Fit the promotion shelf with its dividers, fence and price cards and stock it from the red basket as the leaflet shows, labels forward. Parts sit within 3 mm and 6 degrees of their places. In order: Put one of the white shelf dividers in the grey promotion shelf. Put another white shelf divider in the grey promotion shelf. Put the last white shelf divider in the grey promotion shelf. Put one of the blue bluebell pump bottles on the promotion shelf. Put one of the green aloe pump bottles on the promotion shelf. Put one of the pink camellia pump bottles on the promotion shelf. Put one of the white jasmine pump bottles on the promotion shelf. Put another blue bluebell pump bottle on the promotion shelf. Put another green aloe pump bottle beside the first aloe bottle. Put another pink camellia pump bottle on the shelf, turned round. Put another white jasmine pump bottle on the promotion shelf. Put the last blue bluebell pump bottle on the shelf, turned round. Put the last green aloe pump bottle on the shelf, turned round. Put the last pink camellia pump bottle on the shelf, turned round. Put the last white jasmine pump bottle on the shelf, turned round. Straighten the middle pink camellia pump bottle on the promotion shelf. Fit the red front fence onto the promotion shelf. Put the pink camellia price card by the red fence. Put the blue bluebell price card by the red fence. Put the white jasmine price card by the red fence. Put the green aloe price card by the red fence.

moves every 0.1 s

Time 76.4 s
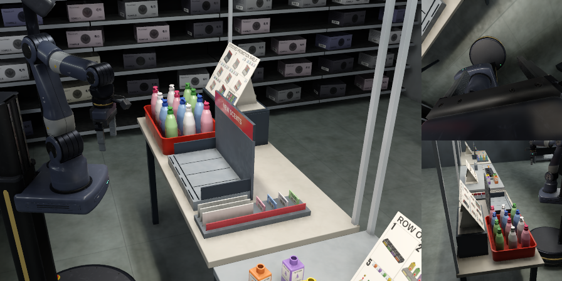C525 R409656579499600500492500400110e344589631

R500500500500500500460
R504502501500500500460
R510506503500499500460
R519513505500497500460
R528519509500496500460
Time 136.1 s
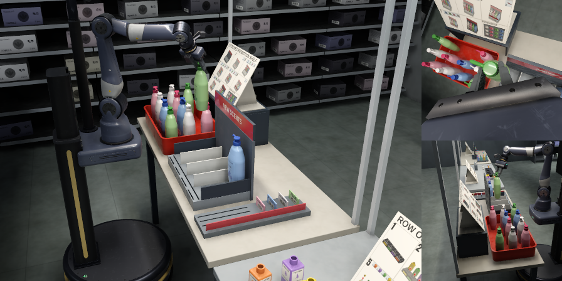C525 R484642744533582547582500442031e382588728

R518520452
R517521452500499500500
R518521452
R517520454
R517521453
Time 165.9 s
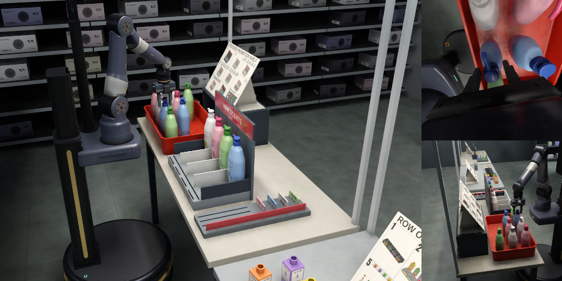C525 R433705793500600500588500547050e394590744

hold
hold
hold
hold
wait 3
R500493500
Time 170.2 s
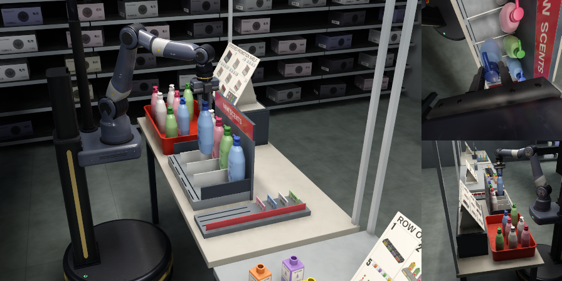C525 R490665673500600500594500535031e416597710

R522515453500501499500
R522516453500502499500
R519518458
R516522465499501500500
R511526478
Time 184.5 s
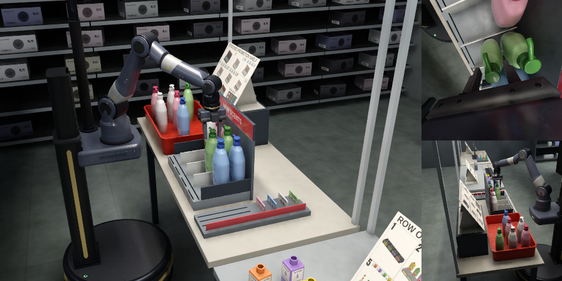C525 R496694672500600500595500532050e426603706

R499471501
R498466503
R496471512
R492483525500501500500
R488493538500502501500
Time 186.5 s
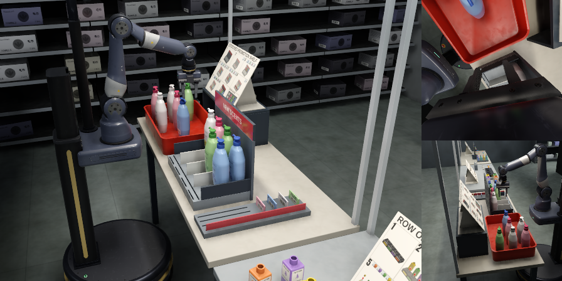C525 R468681760500600499598500519050e396589735

R484501554501502500500
R485501554501502501500
R485501553501502501500
R484501554501503500500
R484501553
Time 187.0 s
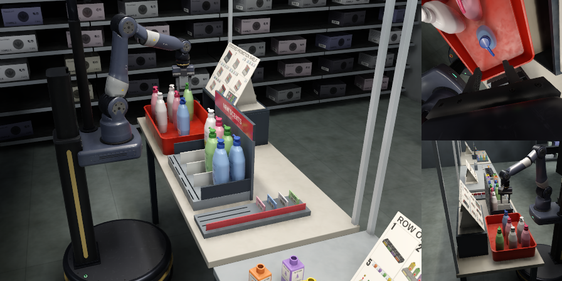C525 R458682792500600500599500514050e399591743

R485501553500502501500
R485501552500502501500
R485502553501502500500
R485505549501502500500
R487508543501502500500
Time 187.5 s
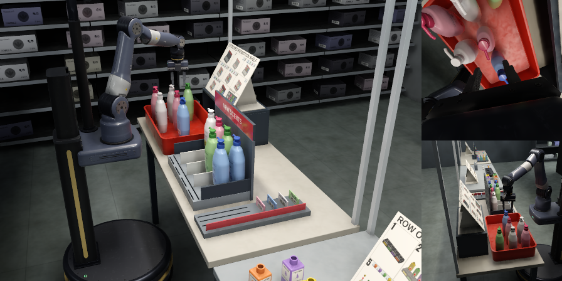C525 R449684821500600499599500511050e403596758

R492512529
R496513514
R499509503
hold
hold
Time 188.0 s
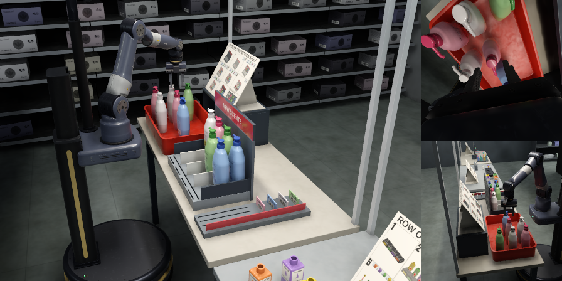C525 R447689829500600500600500510050e404598764

hold
R500499499
hold
R500499497
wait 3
R500507498
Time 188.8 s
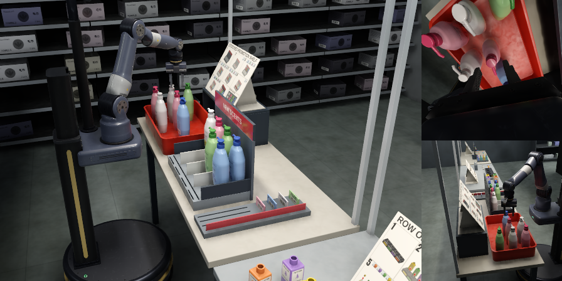C525 R447689829500600500600500510050e404598764

R500516498
R500525498
R500530498
R500526498
R499520498
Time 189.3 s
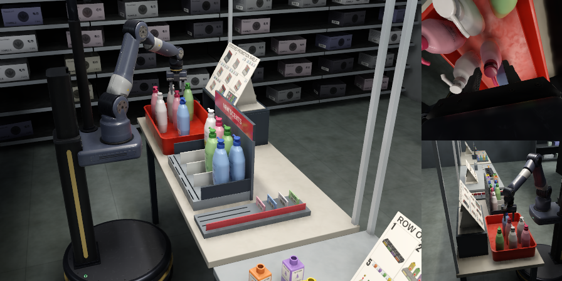C525 R447702829500600500600500510050e407601768

R499510499
hold
hold
R500499498500500500466
hold
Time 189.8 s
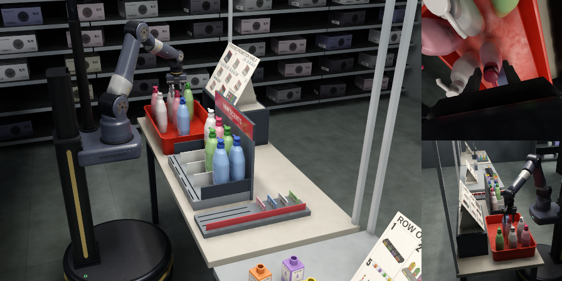C525 R447704829500600500600500510045e408602769

hold
hold
hold
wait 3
R500493499
R500485499
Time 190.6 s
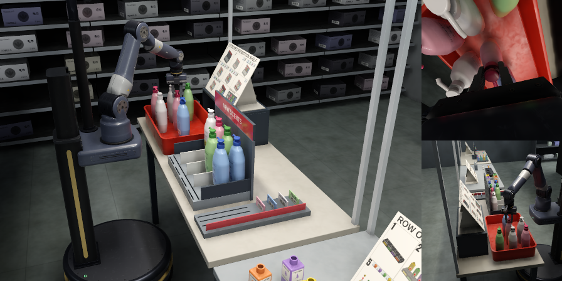C525 R447704828500600499600500510031e407602769

R500472500
R500458499
R500449500
R500446499
R500447499
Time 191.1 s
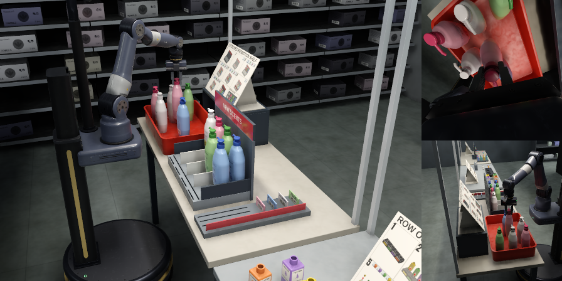C525 R447686829500600499600500510031e403597762

R500445499
R500444497501501500500
R501445496501502500500
R501445495501502499500
R501448492501504499500
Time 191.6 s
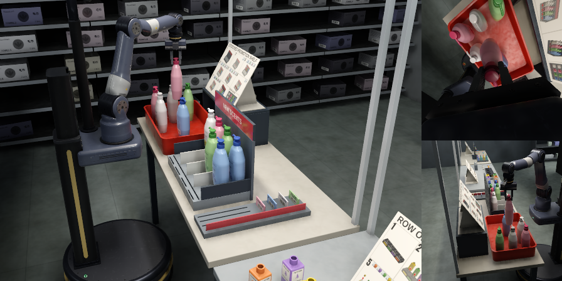C525 R447654827499600500600501507031e401595758

R500457484500509499500
R501469475500514499500
R501481464501520500500
R500490455501525500500
R500494447499529500500
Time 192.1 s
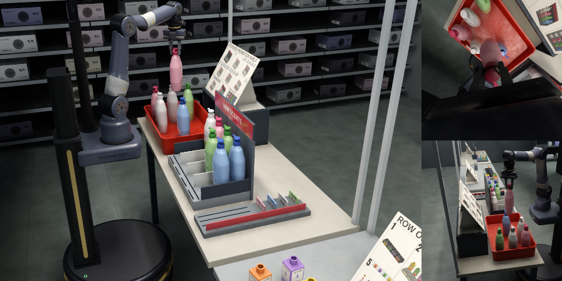C525 R448641812500600501597500476031e395591746

R501496445499531500500
R501497444500532500500
R501497444500532500500
R501499444500532500500
R501503445500532500500
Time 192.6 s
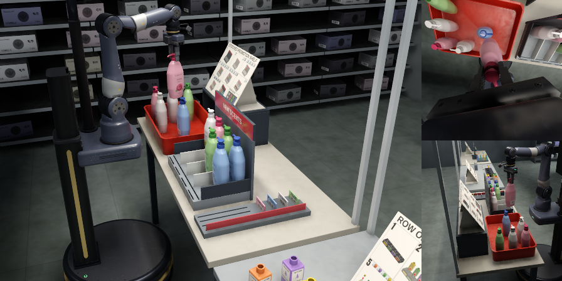C525 R449641782500600500566500425031e383588730

R501507445500531500500
R501511446499531500500
R502515446499531500500
R505516448500530500500
R510517450500530501500
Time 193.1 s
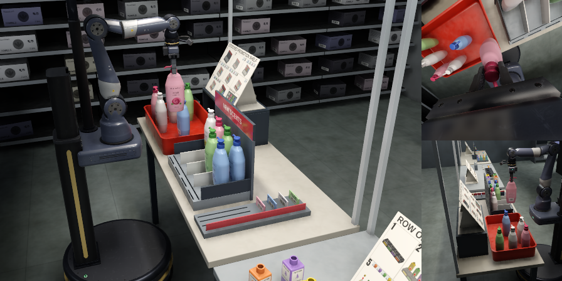C525 R451649753501600501512500401031e371588725

R516517451499531501500
R524518453499531500500
R528518455500531500500
R530518456500530500500
R530517457499529500500
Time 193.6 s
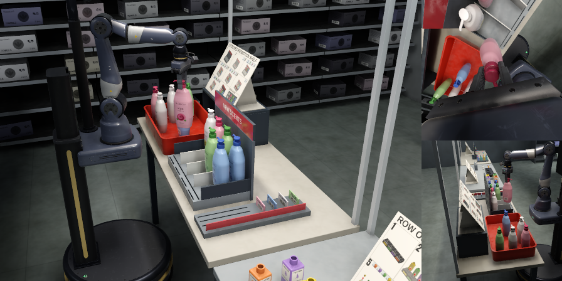C525 R463660728500600500455501410031e380588728

R530517456499530500500
R530518456500530500500
R529518457500530500500
R528518459500528500500
R525520464500525500500
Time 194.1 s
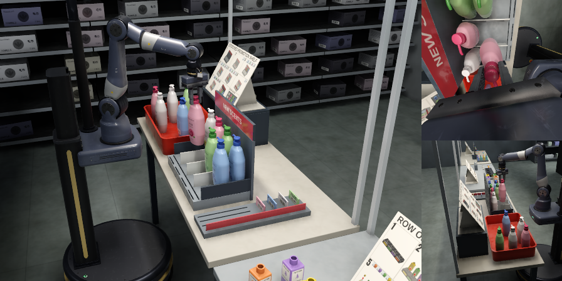C525 R478669707500600500417500444031e400590724

R521523471500520500500
R514526482500513500500
R507527492500506500500
R503523498
R501515500
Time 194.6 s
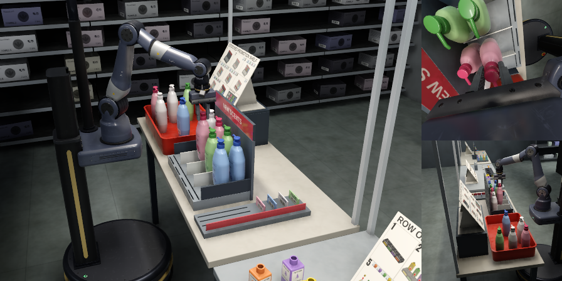C525 R486684697500600500405500468031e412594719

R500505501500500500500
hold
hold
R500497500
R500498500
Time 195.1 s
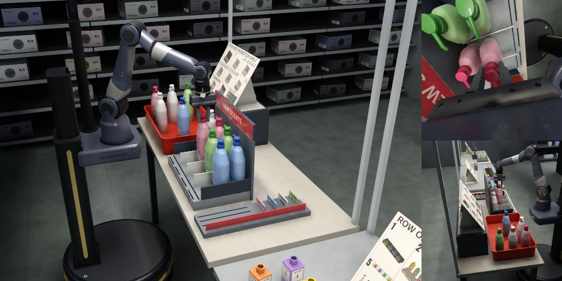C525 R486687697500600500405500468031e413594718

R500503500500501500500
R500507500
R501510500500501501500
R501510500
R500509500
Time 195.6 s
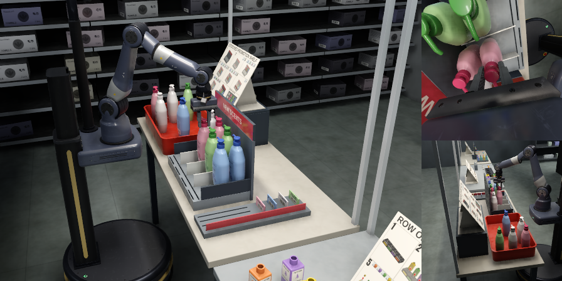C525 R487693697499600500405499469031e416595718

R499509500501500500519
R499505500
hold
hold
hold
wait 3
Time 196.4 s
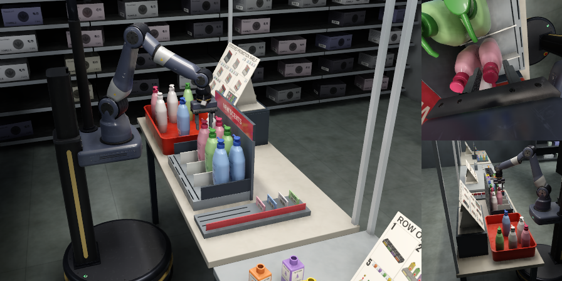C525 R487695697499600501405500469050e417596717

R499500501
hold
hold
hold
R499492500
R499482500
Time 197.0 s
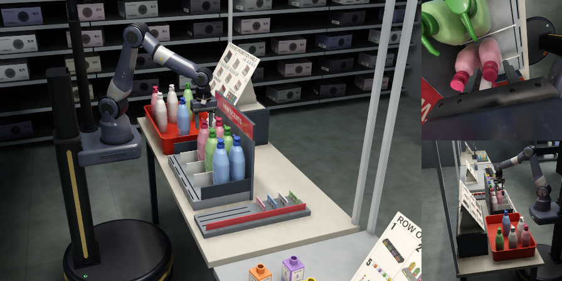C525 R487693697499600501405499469050e416596717

R499471500
R499465502
R494473512
R489483523
R483493535
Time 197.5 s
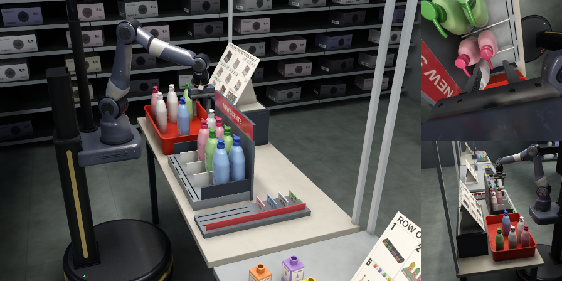C525 R484681702499600500405500469050e408592721

R478499544
R476501549500499500500
R476500549
R476500549
R475501550
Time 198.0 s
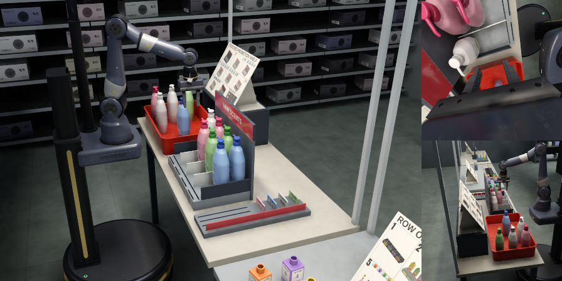C525 R470681730500600500405500469050e395589728

R474501551501499500500
R475501551
R476501549
R476501549
R475501551501499501500
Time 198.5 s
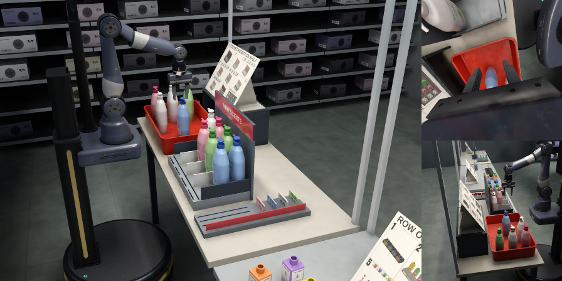C525 R456681757500600499405500468050e385588730

R476501550
R476501550
R476501550
R476501550501499500500
R476501549
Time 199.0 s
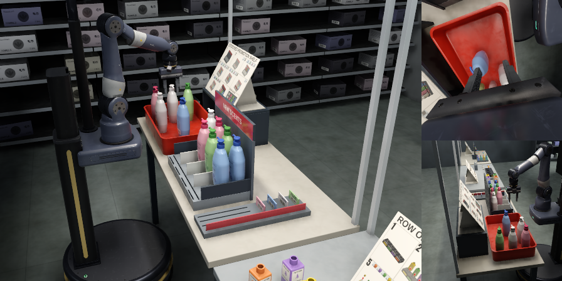C525 R442682784500600499406500466050e386588733

R476501550
R476501550
R476501550501499501500
R476502549
R477505547
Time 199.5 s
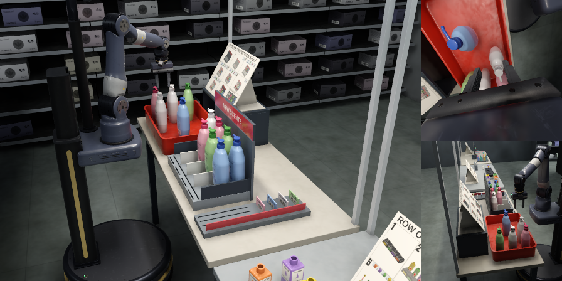C525 R429683811500600500406500465050e390589743

R480509542
R487512527
R494514513
R498509504
hold
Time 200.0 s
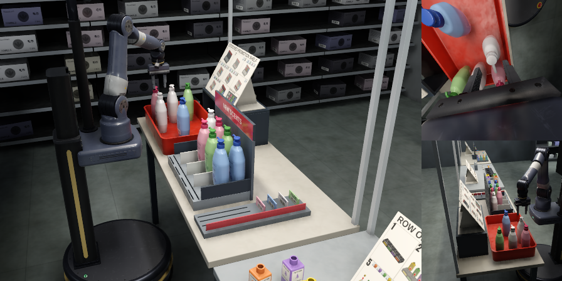C525 R424689822500600500406500465050e392592753

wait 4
R501499498
hold
hold
hold
R500507497
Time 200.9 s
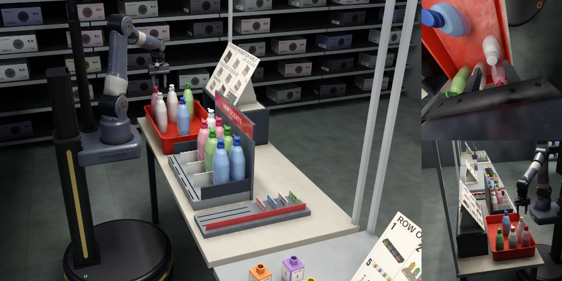C525 R424688821500600500406500465050e392592753

R500516496
R500526496
R500530497500501500500
R500527498
R500519498
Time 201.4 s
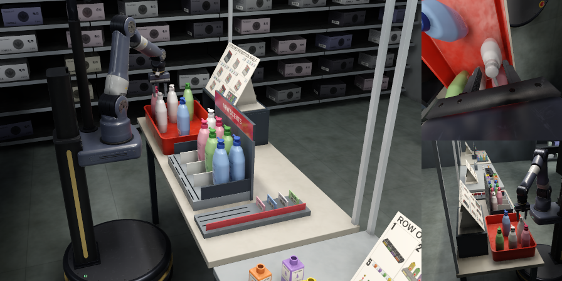C525 R424702820500600500406500466050e395594758

R499510498
R500503499
hold
R500499499500500500466
hold
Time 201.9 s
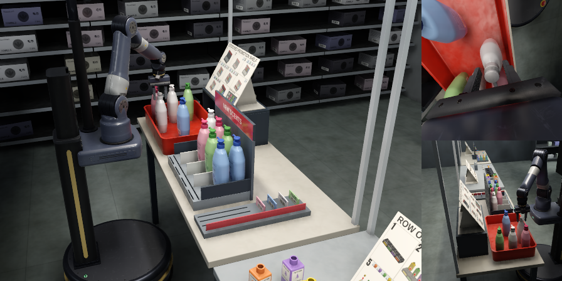C525 R424704820500600500406500466049e396595760

hold
hold
hold
hold
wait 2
R500493499
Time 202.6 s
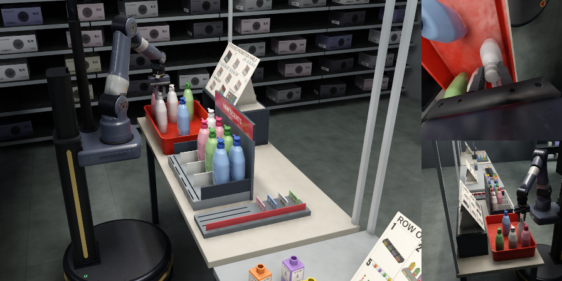C525 R424704820500600500406500466031e396595760

R500486499
R500473499
R500460499
R500452500
R501451500
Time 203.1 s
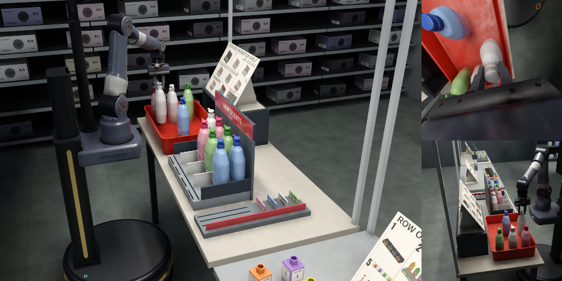C525 R424687820499600499406499466031e392592753

R502458497
R503467492
R506478480
R510488468
R514494457
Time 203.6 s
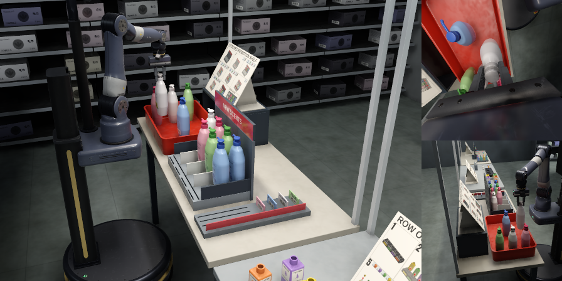C525 R427675810500600500406500466031e388589742

R516497451
R517499447
R517498447
R517498448
R517498447
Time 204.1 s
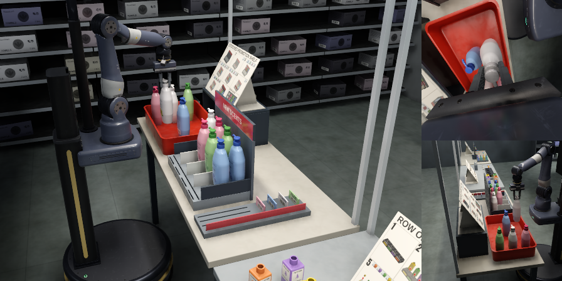C525 R437675782499600500406499466031e381588729

R517498447500501499500
R518498447
R518499447
R519499449
R522498449
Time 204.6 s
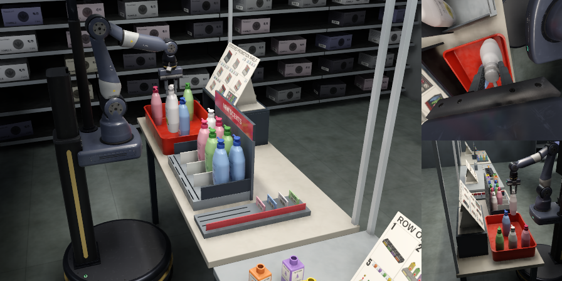C525 R447676754500600501406500467031e374588725

R526497450
R532497454
R536497459499501500500
R539497461
R540497462
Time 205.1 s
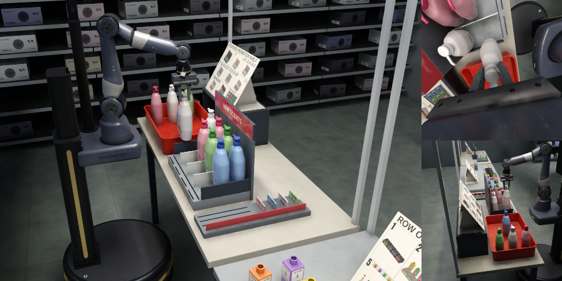C525 R466675731499600500405499468031e385588729

R535502467
R528509474
R519518483
R510523492
R504521498
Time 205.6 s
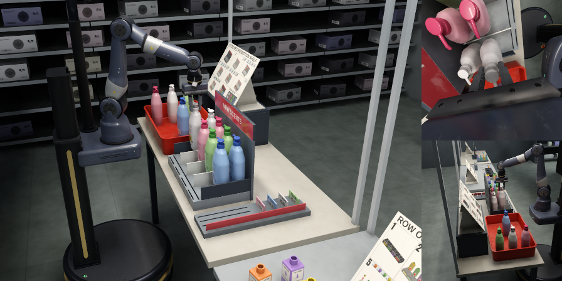C525 R477683721500600500405500468031e400590727

R501514500
R500505501
hold
R499497500
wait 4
R499498501
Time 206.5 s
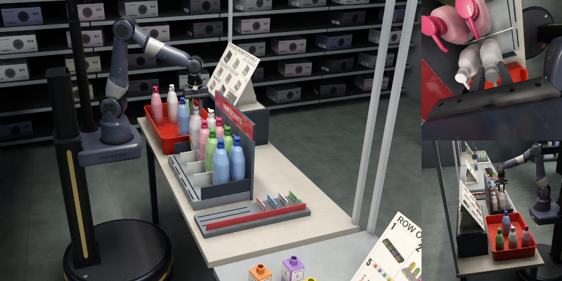C525 R477688721500600500405500468031e403591727

hold
R499497500
hold
hold
R501502500
R503507501500499500500
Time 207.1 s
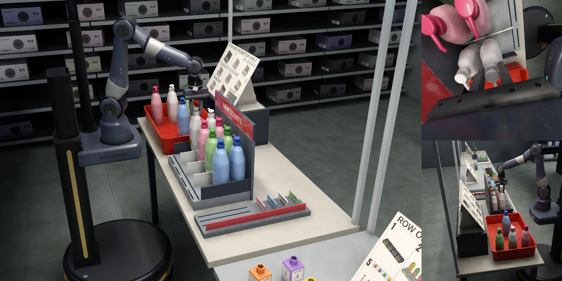C525 R478689722500600500405500468031e403591727

R503510502
R501510501
R500509500
R499509500500500500519
R500505500
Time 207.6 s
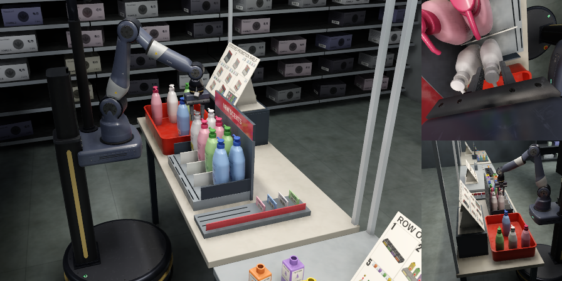C525 R479695722500600500406500467042e407592726

R499502500
hold
hold
hold
R499493500
R500484500
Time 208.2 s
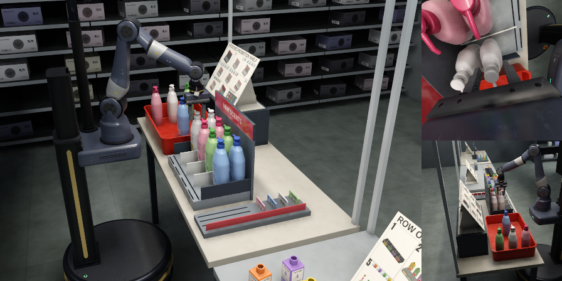C525 R478693722500600500406500467050e407592727

R500473500
R499467501
R497472508
R495481518500499500500
R492491531
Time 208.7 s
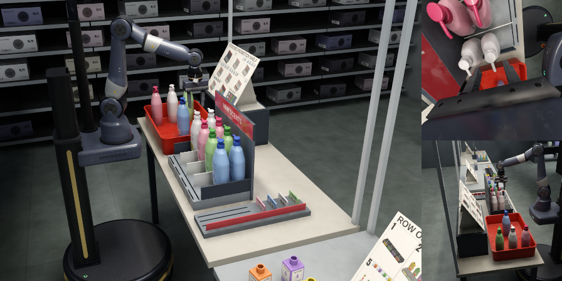C525 R477680728500600500406500466050e400590728

R489499541500499501500
R487502548
R487502548501499500500
R486501549501498500500
R486501549501498500500
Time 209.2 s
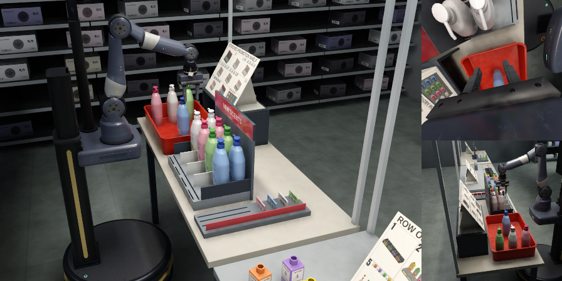C525 R470681754500600499407499464050e396589732

R486502551
R486502550501499500500
R487502550501498500500
R487502550
R487502549501499500500
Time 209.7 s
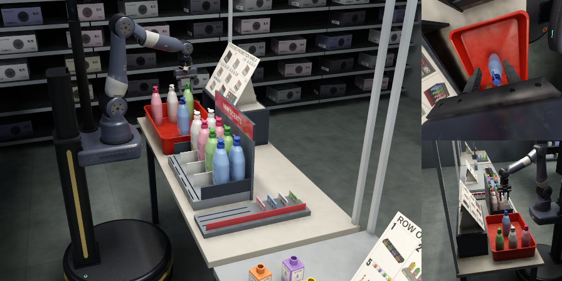C525 R463682779500600500408500462050e397590738

R487503548
R488506545501499500500
R489510539500498500500
R493513524
R497513511
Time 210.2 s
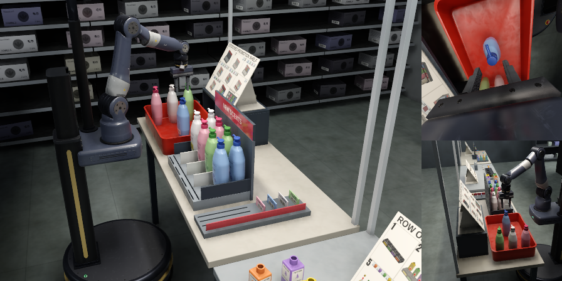C525 R456687801500600499409500460050e401592748

R499508503
hold
hold
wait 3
R500500498
hold
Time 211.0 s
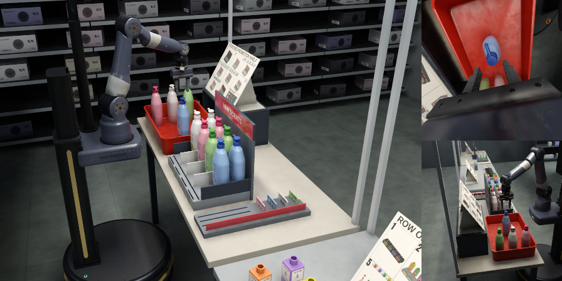C525 R456689801500600500409500460050e402593749

R500499498
hold
R500499499
R500501499
R500508498501499500500
R499516497
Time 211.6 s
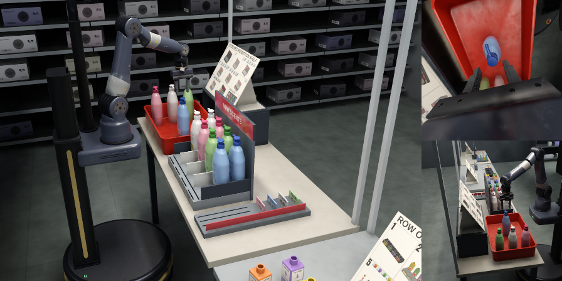C525 R456690801500600500409500459050e402593749

R499525497500499500500
R500530498
R500527498500499500500
R500520499
R499510499
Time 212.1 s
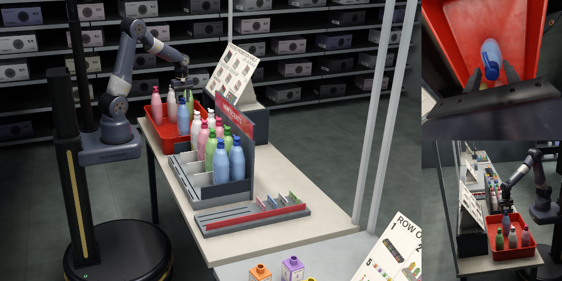C525 R456704800500600500409500458050e407595753

hold
hold
R500499499500500500466
hold
hold
